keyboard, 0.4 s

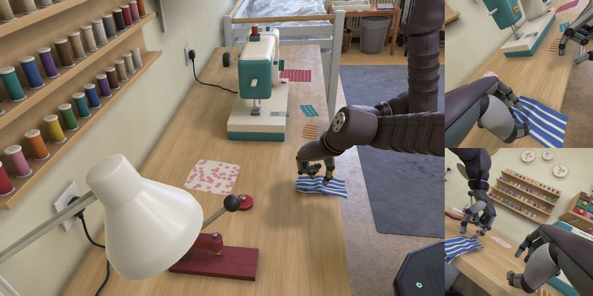R 312 614 941, -70 70 -17, -71 -71 1, 16, tips 15 19 139, 15 65 141, 6 35 80, -9 32 70, -22 32 63. L 217 631 781, 11 99 5, 67 -4 -74, 11, tips 15 -22 140, 15 -61 141, 7 -35 80, -9 -32 70, -22 -32 63. Camera 674, -5 55 84, 100 8 0

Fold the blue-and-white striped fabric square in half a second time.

R> f1 s11 e1 L> r1 w2 i2 e18 l3 x1
